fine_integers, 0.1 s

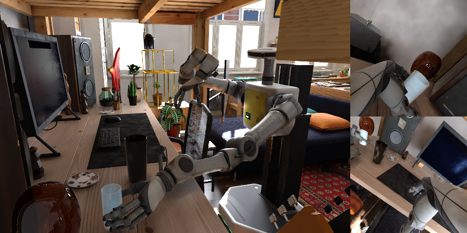R 553 99 195, 0 0 -100, 100 0 0, 104, tips 9 -10 133, 25 112 135, 7 113 135, -11 113 131. L 931 635 58, 95 -12 -28, -12 -99 0, 90, tips 10 2 134, 24 -104 135, 6 -104 135, -11 -104 131. Camera 901 1210 456, -23 -94 -26, -97 24 0
55337,9913,19454,-22223,-22200,52,10370,876,-994,13308,2491,11223,13493,654,11267,13535,-1140,11306,13135,93119,63480,5814,24519,-1454,18393,8966,997,197,13406,2433,-10396,13536,638,-10383,13525,-1132,-10398,13125

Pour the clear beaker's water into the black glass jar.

55331,9912,19458,-22219,-22202,26,10370,877,-993,13308,2491,11222,13493,654,11266,13535,-1140,11305,13136,93099,63487,5855,24527,-1423,18389,8947,1013,201,13409,2438,-10396,13535,644,-10330,13528,-1135,-10387,13125
